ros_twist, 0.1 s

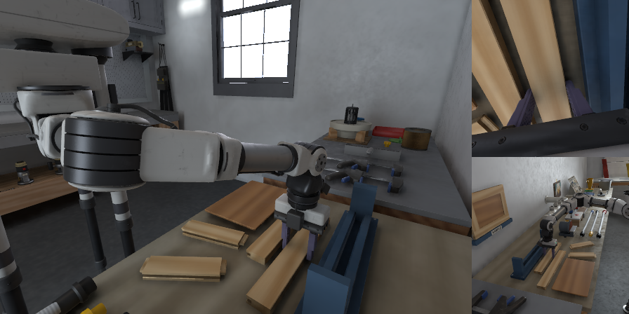R 722 257 816, 0 0 -100, 100 -2 0, 50. Base. Camera 874 -207 1188, -56 78 -30, 81 58 0

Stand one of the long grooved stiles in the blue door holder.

twist: {linear: {x: -0.003, y: -0.007, z: 0.034}, angular: {x: 0.00, y: 0.00, z: 0.00}}
gripper: {position: 0.040}
cmd_vel: {linear: {x: 0.000, y: 0.000}, angular: {z: 0.00}}
